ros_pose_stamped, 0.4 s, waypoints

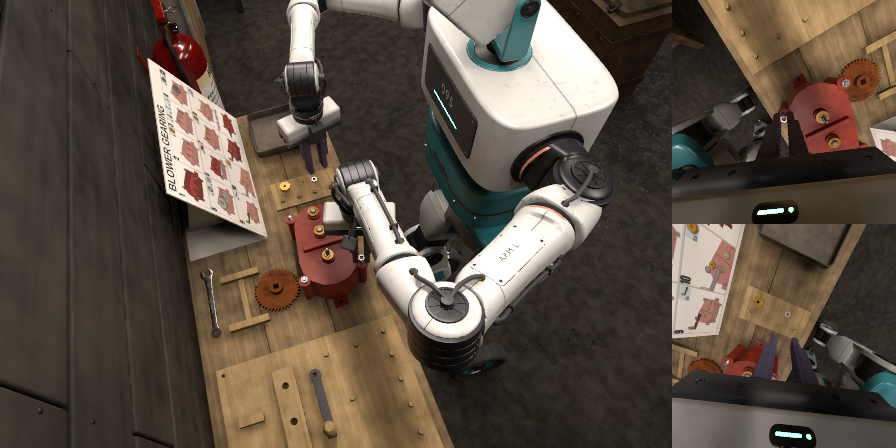R 371 -162 937, 0 0 -100, -96 -27 0, 25. L 341 99 933, 0 1 -100, 95 -32 0, 12. Base. Camera 459 559 1824, -8 -52 -85, -96 27 -7
right_pose: {position: {x: 0.3705, y: -0.1622, z: 0.9373}, orientation: {x: -0.796, y: 0.605, z: 0.001, w: 0.001}}
right_gripper: {position: 0.0247}
left_pose: {position: {x: 0.3413, y: 0.0991, z: 0.9334}, orientation: {x: -0.814, y: -0.581, z: -0.003, w: 0.002}}
left_gripper: {position: 0.0120}
base: {forward: 0.0000, left: 0.0000, turn_left: 0.000}

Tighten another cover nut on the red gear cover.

right_pose: {position: {x: 0.3771, y: -0.1984, z: 0.9149}, orientation: {x: -0.973, y: 0.229, z: 0.000, w: 0.000}}
left_pose: {position: {x: 0.3413, y: 0.0997, z: 0.9305}, orientation: {x: -0.814, y: -0.581, z: -0.003, w: 0.000}}
left_gripper: {position: 0.0000}
